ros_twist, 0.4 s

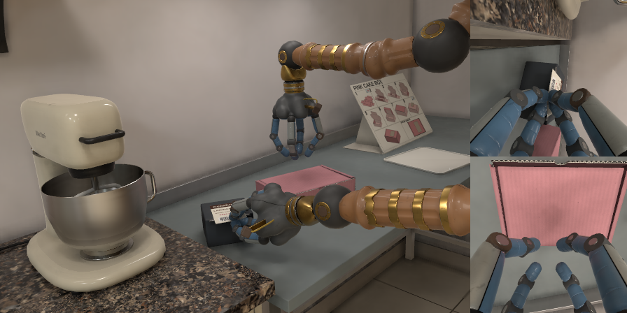R 714 17 1004, 0 0 -100, 88 48 0, 44, tips 0 -32 179, 31 0 179, 0 31 179, -31 0 179. L 610 360 938, 94 3 -34, 21 72 67, 0, tips 0 10 179, 11 0 179, -1 -9 179, -12 2 179. Base. Camera -85 955 1351, 73 -63 -27, -67 -74 -8

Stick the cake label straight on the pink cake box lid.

right_twist: {linear: {x: 0.000, y: 0.000, z: 0.000}, angular: {x: 0.00, y: 0.00, z: 0.00}}
right_gripper: {position: 0.044}
right_thumb: {thumb_x: 0.000, thumb_y: 0.000, thumb_z: 0.000}
right_index: {index_x: 0.000, index_y: 0.000, index_z: 0.000}
right_middle: {middle_x: 0.000, middle_y: 0.000, middle_z: 0.000}
right_ring: {ring_x: 0.000, ring_y: 0.000, ring_z: 0.000}
left_twist: {linear: {x: 0.001, y: 0.000, z: 0.015}, angular: {x: 0.00, y: 0.00, z: 0.00}}
left_gripper: {position: 0.000}
left_thumb: {thumb_x: 0.000, thumb_y: -0.015, thumb_z: -0.013}
left_index: {index_x: -0.020, index_y: 0.001, index_z: -0.022}
left_middle: {middle_x: 0.001, middle_y: 0.021, middle_z: -0.021}
left_ring: {ring_x: 0.020, ring_y: -0.001, ring_z: -0.022}
cmd_vel: {linear: {x: 0.000, y: 0.000}, angular: {z: 0.000}}
